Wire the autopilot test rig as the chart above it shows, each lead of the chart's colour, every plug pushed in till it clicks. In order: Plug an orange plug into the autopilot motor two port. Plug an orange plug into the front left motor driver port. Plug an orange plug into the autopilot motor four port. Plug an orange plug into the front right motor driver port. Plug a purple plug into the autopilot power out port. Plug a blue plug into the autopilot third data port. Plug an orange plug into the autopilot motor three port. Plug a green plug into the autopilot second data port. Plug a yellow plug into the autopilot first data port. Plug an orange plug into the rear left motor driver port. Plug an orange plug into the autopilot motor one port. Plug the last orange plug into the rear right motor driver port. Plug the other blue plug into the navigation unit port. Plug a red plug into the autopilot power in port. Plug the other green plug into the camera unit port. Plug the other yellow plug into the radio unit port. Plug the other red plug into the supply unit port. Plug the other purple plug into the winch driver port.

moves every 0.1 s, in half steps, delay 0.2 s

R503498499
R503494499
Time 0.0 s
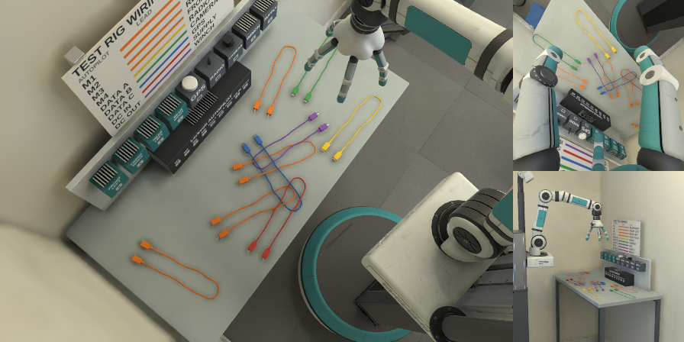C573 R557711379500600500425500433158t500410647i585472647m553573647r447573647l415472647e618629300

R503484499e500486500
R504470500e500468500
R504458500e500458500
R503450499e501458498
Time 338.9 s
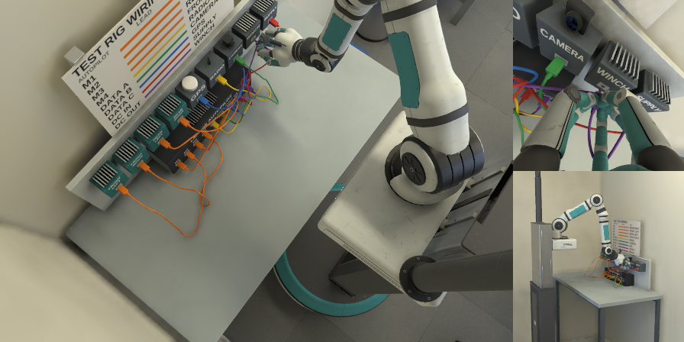C573 R511771431437559551574525562006t500490642i506498640m506508641r498514643l489489643e561634380

R535488466496490494500
R536490460496488494500
R535490457495484493500
R535490453495480493500
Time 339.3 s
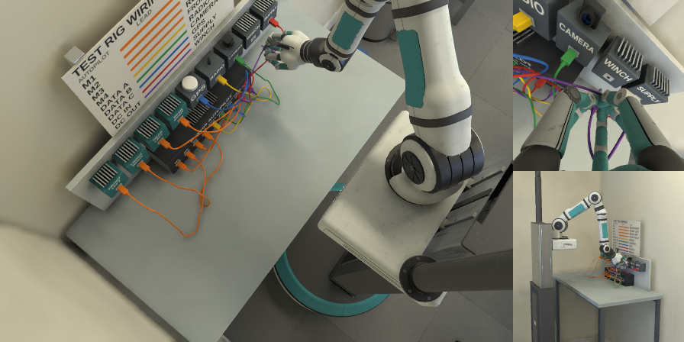C573 R518769424437563545571524566006t500490642i506498640m506508641r498514643l489489643e566629378

R535490448496476494500
R533488443498470495500
R529490438498464495500
R524492438496462494500
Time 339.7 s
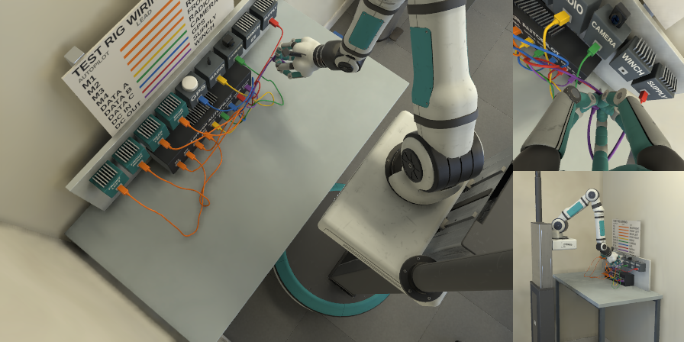C573 R525767414434568533561523576006t500490642i506498640m506508641r498514643l489489643e573624376

R519492440496462494500
R515494443498464495500
R511498443498466495500
R506498447499466493500
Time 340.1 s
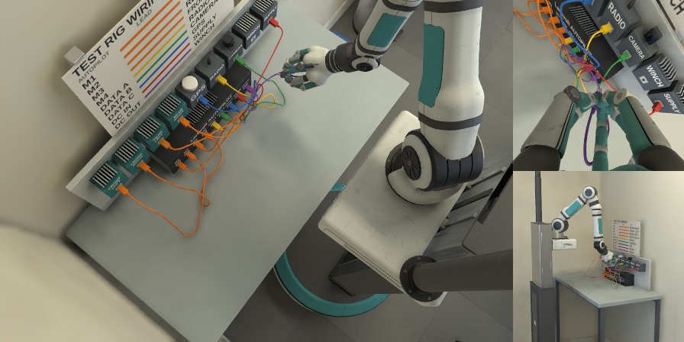C573 R529765400431571513539522590006t500490642i506498640m506508641r498514643l489489643e578621374

R505498451500466496500
R503498454500470496500
R500498460500472496500
R498496463500474496500
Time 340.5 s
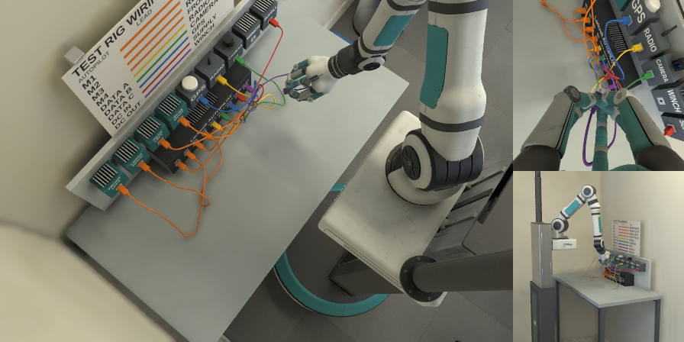C573 R531765389433574495516521596006t500490642i506498640m506508641r498514643l489489643e577619372

R497498470499480497500
R498498481500488500500
hold
hold
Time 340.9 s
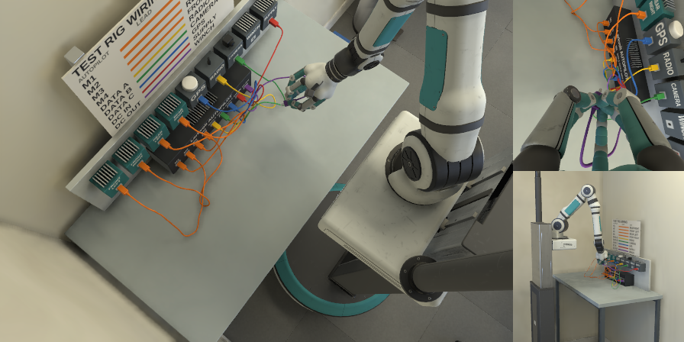C573 R530765381436576484500520598006t500490642i506498640m506508641r498514643l489489643e576618370

hold
R496490509495508506500
R487480518488516514500
R483476525488518519500
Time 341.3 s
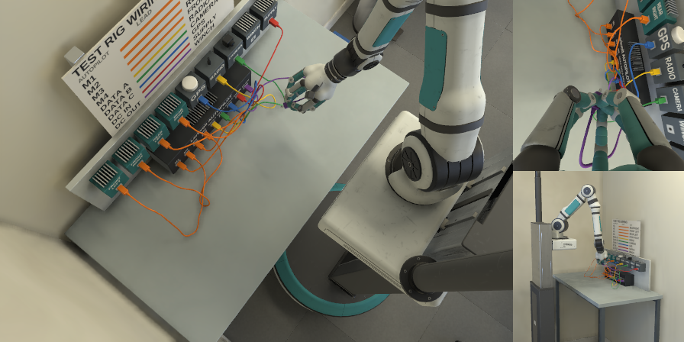C573 R529764382435574484501522598006t500490642i506498640m506508641r498514643l489489643e576618371

R481476529487520521500
R480478530489524521500
R479480532492526521500
R478484534493528519500
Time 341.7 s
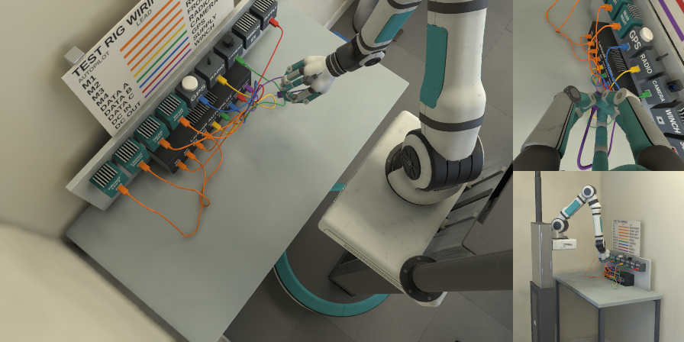C573 R524759388422562489513532594006t500490642i506498640m506508641r498514643l489489643e578621374

R478486536495530515500
R478490538496532513500
R478492538497536514500
R482492540500536513500
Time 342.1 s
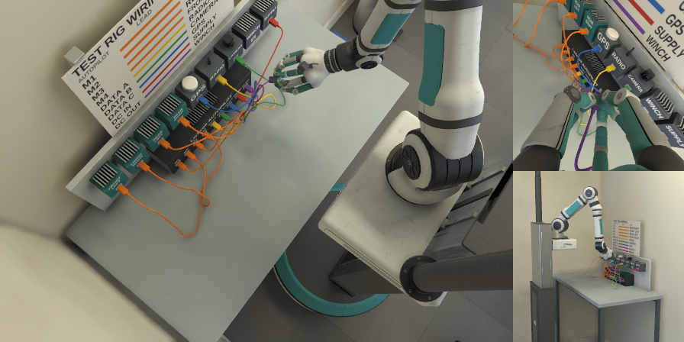C573 R519756397415552505529539588006t500490642i506498640m506508641r498514643l489489643e577623376

R486494542500534509500
R491500545501530503500
R496506547502528496500
R501516552503526490500
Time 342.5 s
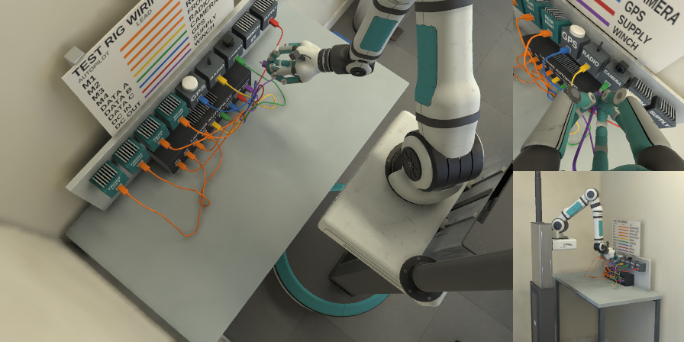C573 R515755408416547526547542578006t500490642i506498640m506508641r498514643l489489643e573625377

R505524552503524486500
R507528548504522484500
R507532544504518484500
R504536538505516485500
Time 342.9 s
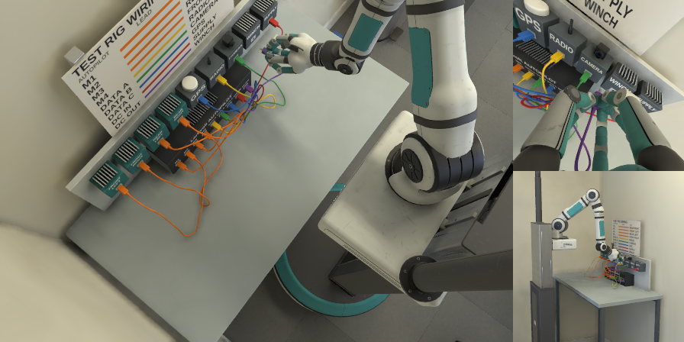C573 R516761420427554542564535568006t500490642i506498640m506508641r498514643l489489643e568627377

R502538532507512486500
R495532524504508491500
R487524521503504495500
R479514519501502498500
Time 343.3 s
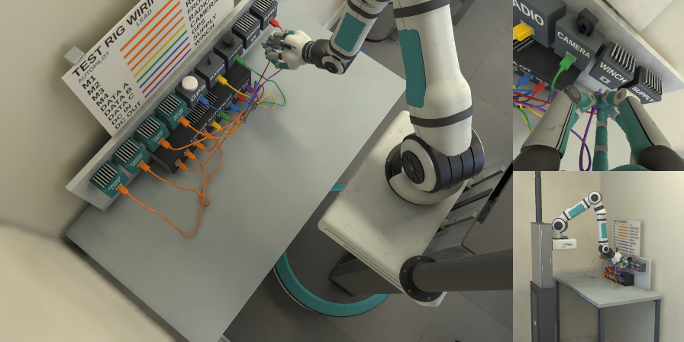C573 R516769428436559550573526563006t500490642i506498640m506508641r498514643l489489643e564632380

R476506517
R486502511
R496500503
R503498499502502501500
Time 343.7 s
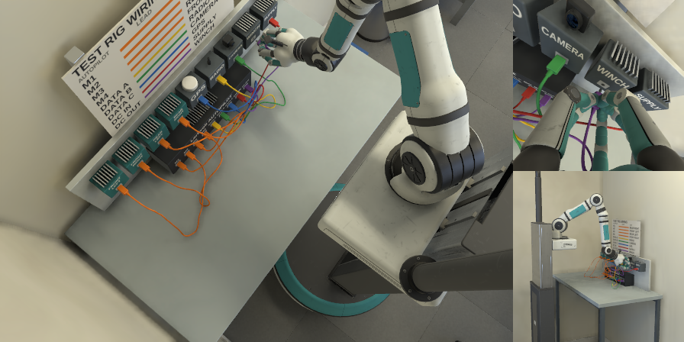C573 R512772432437559550574525562006t500490642i506498640m506508641r498514643l489489643e560635381

hold
R501498498
hold
R501500498504500506500
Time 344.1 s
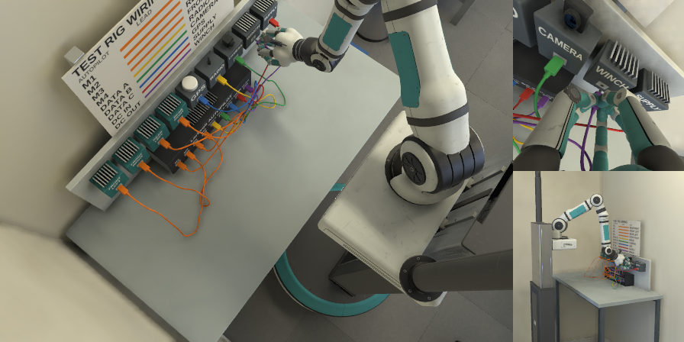C573 R512771432437558551574525562006t500490642i506498640m506508641r498514643l489489643e560635381

R502502496508502511500
R501502498507502508500
R496500503
R494498504
